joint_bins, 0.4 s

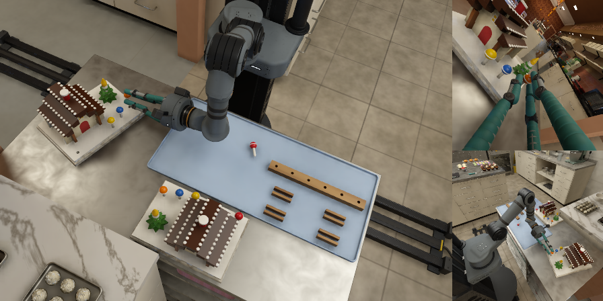R joints -23 14 51 128 -107 95 -122, 477 -183 80, -3 -98 -18, 2 -19 98, 22. Torso joints 654. Base. Camera 1060 332 1008, -50 -16 -85, -43 90 8

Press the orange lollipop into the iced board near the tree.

129 128 131 127 127 128 130 25 128 128 128 128
